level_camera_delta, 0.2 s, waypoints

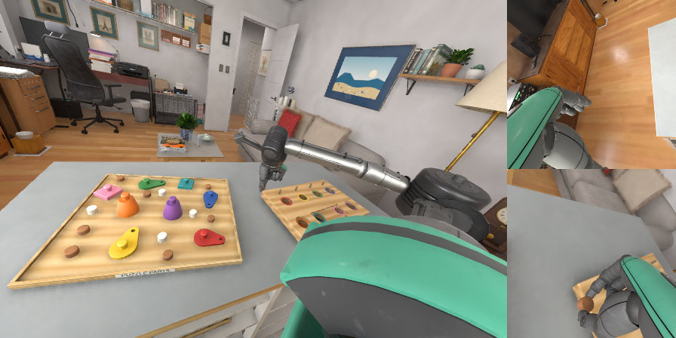R 105 320 487, -1 100 1, 39 -1 92, 8, tips 15 31 124, 16 63 126, 7 45 63, -10 43 56, -22 42 51. L -391 29 -84, 0 100 0, 81 0 -58, 96, tips 15 12 123, 21 -106 124, 4 -106 125, -13 -107 122, -28 -104 102. Base. Head -55 20. Camera 414, 10 47 87, 98 -21 0

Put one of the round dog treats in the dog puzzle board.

R550502508500512500492t501508498i501492498m500500500r500500500l500500500 L500500500 B500500500
